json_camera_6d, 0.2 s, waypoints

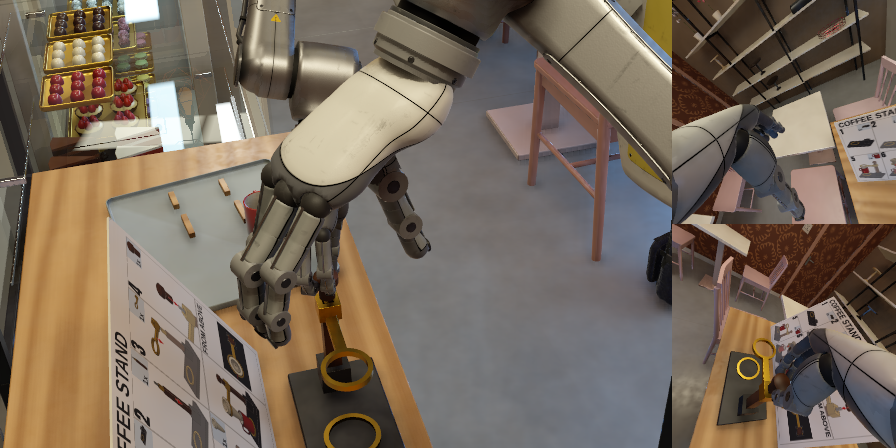R -12 60 1129, 7 81 58, -27 57 -77, 21, tips 15 32 134, 26 69 135, 6 69 134, -11 44 65. L 1 31 634, 7 81 58, 83 -37 42, 104, tips 9 10 133, 25 -112 135, 7 -113 135, -11 -113 131. Base. Camera 899, -7 -81 -58
{"right": {"position": [-0.012, 0.060, 1.129], "rotation": [0.960, 0.106, -0.261, -0.273, 0.574, -0.772], "gripper": 0.021, "thumb": [0.015, 0.032, 0.134], "index": [0.026, 0.069, 0.135], "middle": [0.006, 0.069, 0.134], "ring": [-0.011, 0.044, 0.065]}, "left": {"position": [0.001, 0.031, 0.634], "rotation": [-0.560, -0.450, 0.696, 0.826, -0.372, 0.423], "gripper": 0.104, "thumb": [0.009, 0.010, 0.133], "index": [0.025, -0.112, 0.135], "middle": [0.007, -0.113, 0.135], "ring": [-0.011, -0.113, 0.131]}, "base": [0.000, 0.000, 0.000]}

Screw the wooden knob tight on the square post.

{"right": {"position": [-0.012, 0.060, 1.129], "rotation": [0.960, 0.106, -0.261, -0.273, 0.574, -0.772], "gripper": 0.006, "thumb": [0.016, 0.043, 0.131], "index": [0.025, 0.064, 0.133], "middle": [0.006, 0.065, 0.132], "ring": [-0.011, 0.044, 0.064]}, "left": {"position": [0.001, 0.031, 0.634], "rotation": [-0.560, -0.450, 0.696, 0.826, -0.373, 0.423], "gripper": 0.104, "thumb": [0.009, 0.010, 0.133], "index": [0.025, -0.112, 0.135], "middle": [0.007, -0.113, 0.135], "ring": [-0.011, -0.113, 0.131]}, "base": [0.000, 0.000, 0.000]}
